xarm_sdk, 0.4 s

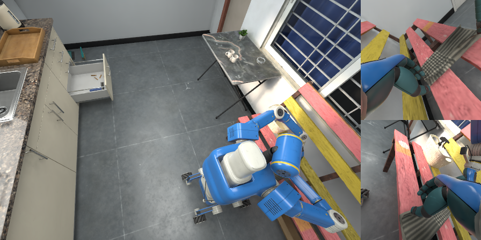R 402 -1 386, 0 0 -100, 67 74 0, 36, tips 15 21 124, 21 72 125, 4 72 125. L 617 28 389, 0 0 -100, -4 100 0, 30, tips 15 -24 125, 21 -70 126, 4 -69 125. Base. Camera -544 -148 1683, 20 50 -84, 96 -28 6
right.set_servo_cartesian([401.8, -0.6, 386.1, -179.8, 0.0, 137.8])
right.set_gripper_position(321)
right.move_thumb(15.1, 21.0, 124.5)
right.move_index(21.2, 72.5, 125.0)
right.move_middle(4.0, 72.0, 125.2)
left.set_servo_cartesian([617.1, 27.6, 388.7, -179.9, 0.2, -177.9])
left.set_gripper_position(267)
left.move_thumb(15.2, -24.4, 124.6)
left.move_index(21.4, -69.8, 125.6)
left.move_middle(3.8, -69.4, 125.4)
base.move(0.0, 0.0, 0.0)

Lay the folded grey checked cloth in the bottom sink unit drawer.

right.set_servo_cartesian([400.6, -27.4, 391.9, -179.7, 0.2, 120.7])
right.move_thumb(15.1, 20.7, 124.1)
right.move_index(21.2, 72.5, 125.4)
right.move_middle(3.9, 71.4, 125.3)
left.set_servo_cartesian([615.7, 10.3, 399.4, -179.9, 0.1, -178.7])
left.set_gripper_position(268)
left.move_thumb(15.0, -23.6, 123.9)
left.move_index(21.3, -70.5, 125.2)
left.move_middle(3.8, -69.7, 125.0)
